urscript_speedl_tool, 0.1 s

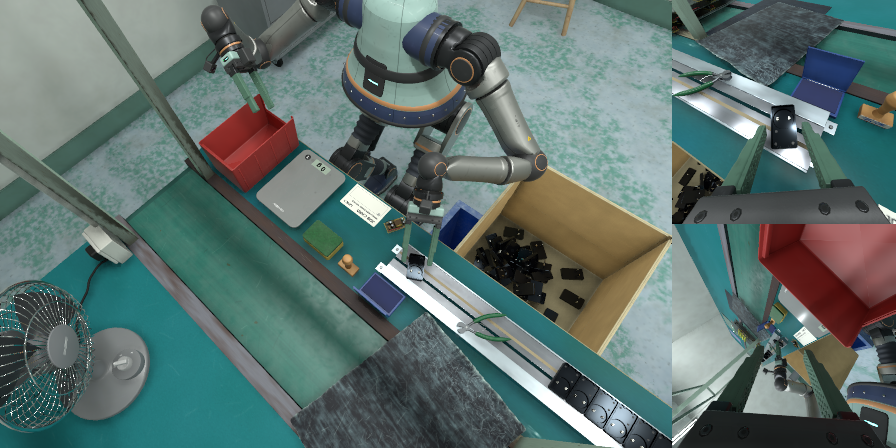R -255 739 716, 42 57 -70, 35 61 71, 58. L 119 915 355, -16 69 -71, -98 -3 18, 51. Camera 964, -8 89 45, 100 9 0

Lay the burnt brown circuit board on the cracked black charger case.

speedl(in_tool([0.000, 0.000, 0.000, 0.00, 0.00, 0.00]), a=5) # right
rq_move(71) # right
speedl(in_tool([0.008, 0.009, -0.007, -0.06, -0.01, 0.06]), a=5) # left
rq_move(92) # left
